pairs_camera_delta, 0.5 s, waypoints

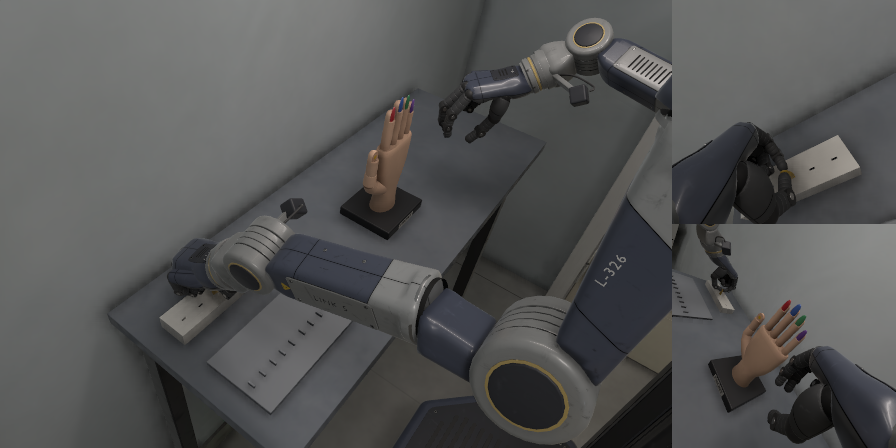R 220 -163 890, -36 65 67, -93 -27 -24, 30, tips 15 24 124, 24 69 125, 6 69 125, -10 40 66, -21 39 59. L -186 96 762, -8 60 79, 84 47 -27, 0, tips 17 -37 106, 19 -54 108, 6 -43 74, -10 -40 66, -21 -39 59. Base. Camera 650, 9 -71 -69

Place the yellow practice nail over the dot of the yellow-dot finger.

R: position x=+0 y=+0 z=+0 rotation rx=+0.1 ry=+0.8 rz=+0.4 grip=-1 thumb thumb_x=+0 thumb_y=+0 thumb_z=+0 index index_x=+0 index_y=+0 index_z=+0 middle middle_x=+0 middle_y=+1 middle_z=-1 ring ring_x=+0 ring_y=+0 ring_z=+0 little little_x=+0 little_y=+0 little_z=+0 | L: position x=+1 y=-6 z=-6 rotation rx=+0.1 ry=-0.1 rz=+0.6 grip=+1 thumb thumb_x=+1 thumb_y=-4 thumb_z=-2 index index_x=+1 index_y=+6 index_z=-3 middle middle_x=+0 middle_y=+0 middle_z=-2 ring ring_x=+0 ring_y=-1 ring_z=-2 little little_x=+1 little_y=+0 little_z=-2 | base forward=+0 left=+0 turn_left=+0.0
